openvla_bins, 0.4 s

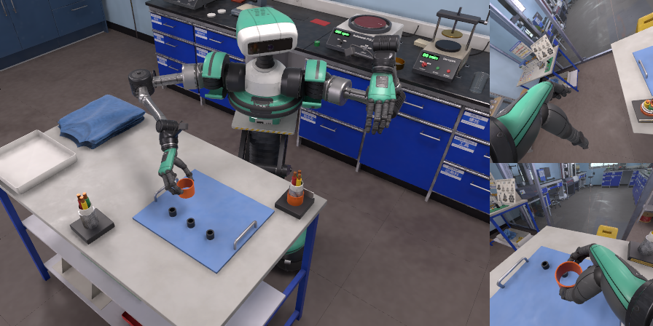R -211 78 1425, 57 79 24, -50 56 -66, 54, tips 15 12 124, 24 80 125, 6 81 125, -10 42 56, -22 42 51. L 379 -135 1235, 0 77 64, 19 -63 76, 96, tips 15 12 123, 21 -106 124, 4 -106 125, -13 -107 122, -28 -104 102. Base. Camera 1932, 0 -77 -64

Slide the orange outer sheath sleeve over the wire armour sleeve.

56 123 102 131 149 150 104 128 128 128 128 128 128 128 128 128 128 128 128 128 128 128 128 128 128 128 128 128 255 128 128 128 128 128 128 128 128 128 128 128 128 128 128 128 128 128 128
